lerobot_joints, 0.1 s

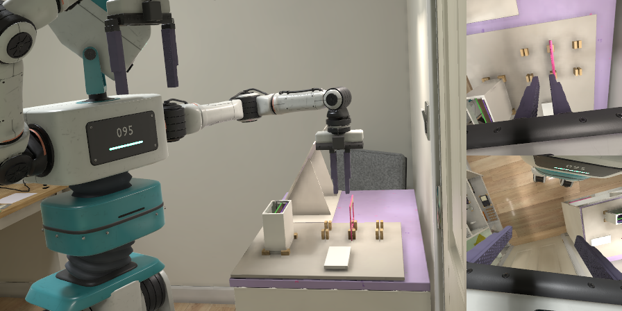R joints 141 17 -82 81 -41 115 -101, 300 -54 1348, 0 0 -100, 0 100 0, 128. L joints 88 86 -85 87 90 -94 -66, 387 562 989, -1 -1 -100, 92 39 -1, 21. Torso joints 404. Base. Camera 1144 -856 1396, -62 77 -18, 79 61 -9
{"right_j1.pos": 141.3, "right_j2.pos": 16.9, "right_j3.pos": -82.2, "right_j4.pos": 80.8, "right_j5.pos": -40.7, "right_j6.pos": 115.1, "right_j7.pos": -100.9, "right_grip.pos": 100, "left_j1.pos": 88.5, "left_j2.pos": 86.4, "left_j3.pos": -84.9, "left_j4.pos": 87.2, "left_j5.pos": 90.4, "left_j6.pos": -94.0, "left_j7.pos": -66.0, "left_grip.pos": 16, "t1.pos": 403.7, "forward.pos": 0.0, "left.pos": 0.0, "turn_left.pos": 0.0}

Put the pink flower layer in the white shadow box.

{"right_j1.pos": 141.3, "right_j2.pos": 16.9, "right_j3.pos": -82.2, "right_j4.pos": 80.8, "right_j5.pos": -40.6, "right_j6.pos": 115.2, "right_j7.pos": -100.9, "right_grip.pos": 100, "left_j1.pos": 88.0, "left_j2.pos": 83.4, "left_j3.pos": -84.6, "left_j4.pos": 80.6, "left_j5.pos": 89.2, "left_j6.pos": -93.3, "left_j7.pos": -69.7, "left_grip.pos": 16, "t1.pos": 403.7, "forward.pos": 0.0, "left.pos": 0.0, "turn_left.pos": 0.0}
